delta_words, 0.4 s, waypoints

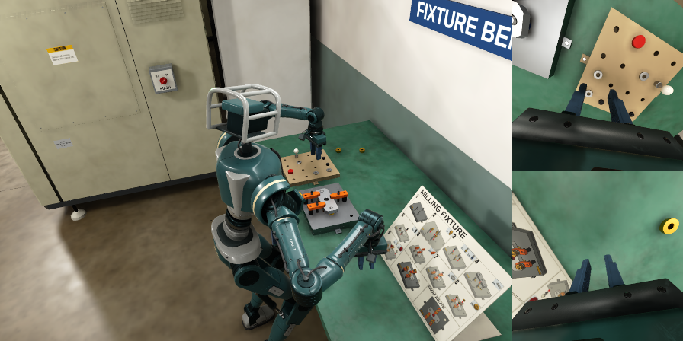R 271 1019 829, -1 100 0, -100 -1 -5, 27. L 183 951 1448, -1 100 0, -40 0 92, 40. Base. Camera 1085, -6 57 82, 99 11 0

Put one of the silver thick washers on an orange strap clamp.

R right 0 L right 1 down 98 ccw 3 B500500500
